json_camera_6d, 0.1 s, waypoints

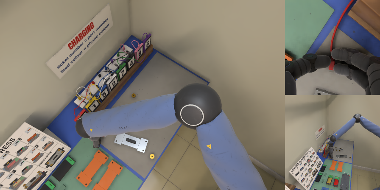R -236 225 1040, -1 41 91, 6 -91 41, 2, tips 0 -15 158, 15 7 160, -15 13 160. Base. Camera 1880, 1 -35 -94
{"arm": {"position": [-0.236, 0.225, 1.040], "rotation": [-0.998, -0.062, 0.014, 0.063, -0.908, 0.415], "gripper": 0.002, "thumb": [0.000, -0.015, 0.158], "index": [0.015, 0.007, 0.160], "middle": [-0.015, 0.013, 0.160]}, "base": [0.000, 0.000, 0.000]}

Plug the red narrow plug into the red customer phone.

{"arm": {"position": [-0.239, 0.220, 1.026], "rotation": [-0.997, -0.075, 0.018, 0.076, -0.907, 0.415], "gripper": 0.000, "thumb": [0.000, -0.011, 0.157], "index": [0.015, 0.005, 0.159], "middle": [-0.015, 0.011, 0.159]}, "base": [0.000, 0.000, 0.000]}
